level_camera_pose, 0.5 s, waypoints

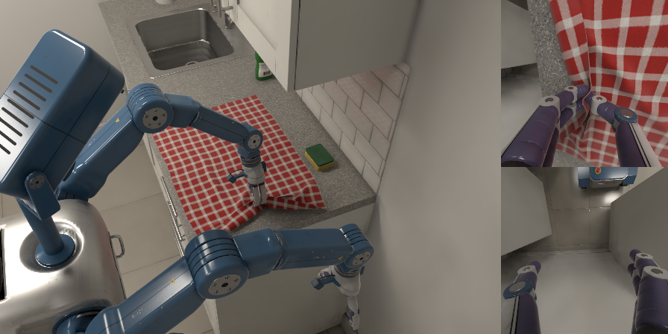R 202 1080 581, 0 100 0, -38 0 93, 126, tips 0 -75 146, 12 74 147, -12 74 147. L 4 1150 960, 12 97 -20, -36 23 90, 0, tips 0 8 146, 12 -2 147, -12 -2 147. Camera 2095, -1 72 69, 100 2 0
R551770395500600500462500593126t500500500i500500500m500500500 L501787490512597480464523590000t500500500i500500500m500500500

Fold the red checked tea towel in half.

L500787493513597479464525590000t500482491i500515493m500514493
